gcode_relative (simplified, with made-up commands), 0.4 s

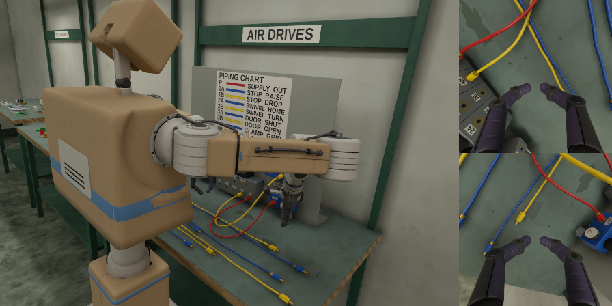R 440 -257 118, 21 22 -95, 78 55 30, 14, tips 0 -16 146, 0 15 147. L 444 154 74, 20 -7 -98, -86 46 -21, 13, tips 0 15 146, 0 -15 147. Base. Camera -335 -703 631, 70 65 -31, 69 -72 6

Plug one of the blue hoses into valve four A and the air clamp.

T1 G91 G1 X-20.5 Y-23.0 Z-26.4 A-4.0 B5.9 C-14.7 S13.8
T2 G91 G1 X-23.2 Y25.9 Z-6.7 A1.1 B5.1 C12.0 S13.2
